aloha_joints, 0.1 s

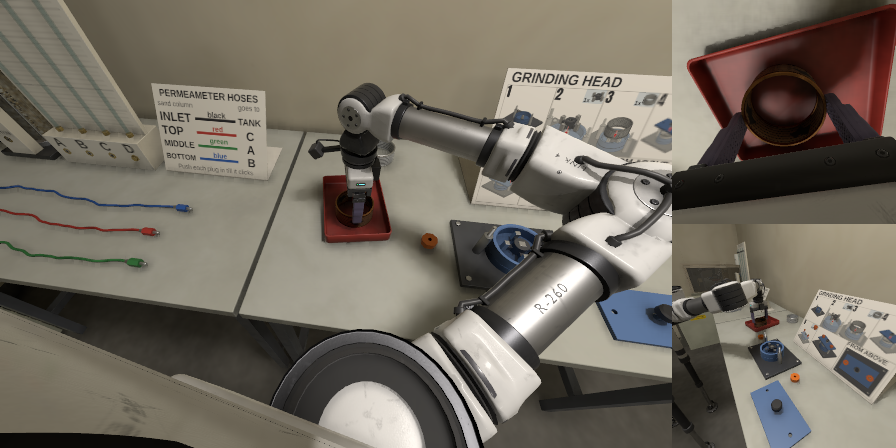R joints 46 105 -85 118 105 -87 -39, 652 102 47, 0 0 -100, 94 34 0, 90. Torso joints 504. Base. Camera 242 22 489, 59 18 -78, 29 -96 0
[0.810, 1.826, -1.489, 2.051, 1.836, -1.527, -0.674, 0.82, 0.504, 0.000, 0.000, 0.000]

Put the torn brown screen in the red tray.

[0.809, 1.823, -1.493, 2.052, 1.832, -1.525, -0.673, 0.95, 0.504, 0.000, 0.000, 0.000]
